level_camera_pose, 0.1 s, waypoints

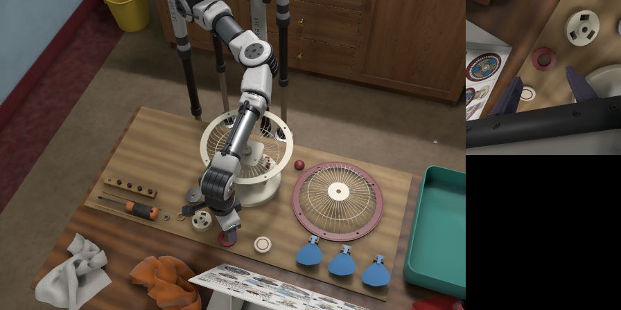R -117 1201 585, 0 100 2, -43 -2 90, 69. Base. Camera 1297, -7 83 56, 100 8 0
R471800396500600502457498590069 B500500500

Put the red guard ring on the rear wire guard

R471805396500600500458500591069 B500499500
